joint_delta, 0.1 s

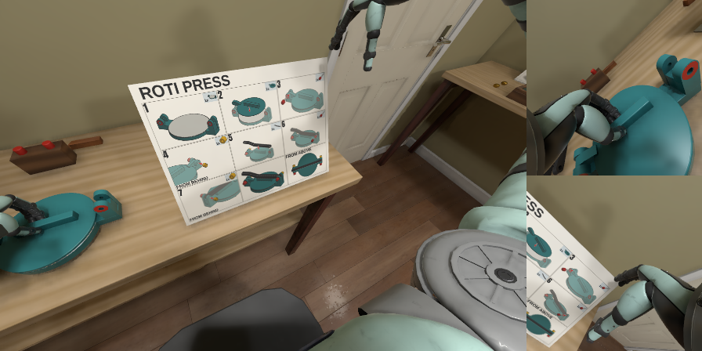R joints 77 97 -26 110 130 -111 73, 458 -350 306, 0 0 -100, 100 0 0, 81, tips 13 -10 103, 18 89 104, 3 89 105. L joints 66 97 -64 133 72 -65 92, 464 300 50, 3 -7 -100, -100 -7 -2, 11, tips 13 -28 104, 18 -51 105, 4 -52 105. Torso joints 205. Base. Camera 157 -32 439, 54 -29 -79, -39 -92 7

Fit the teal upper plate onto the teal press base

R499500500500500501499500 L500500500500501500500489t502487495i499509497m500505497 B500500500
